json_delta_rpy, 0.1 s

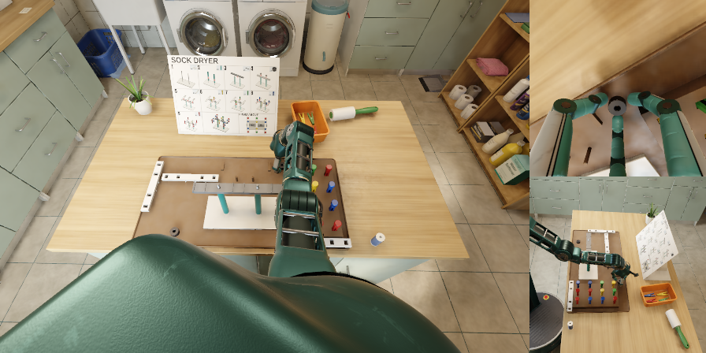R 522 373 882, 0 0 -100, -31 -95 0, 35, tips 0 -26 153, 22 13 153, -22 13 153. Base. Head 43 57. Camera 81 49 1624, 40 38 -83, 69 -73 0

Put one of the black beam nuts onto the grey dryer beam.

{"arm": {"position": {"x": 0.4, "y": -0.3, "z": -0.9}, "grip": 0.18, "thumb": {"thumb_x": 0.0, "thumb_y": -6.4, "thumb_z": -1.0}, "index": {"index_x": 4.6, "index_y": 2.8, "index_z": -1.0}, "middle": {"middle_x": -5.6, "middle_y": 2.8, "middle_z": -1.0}}}
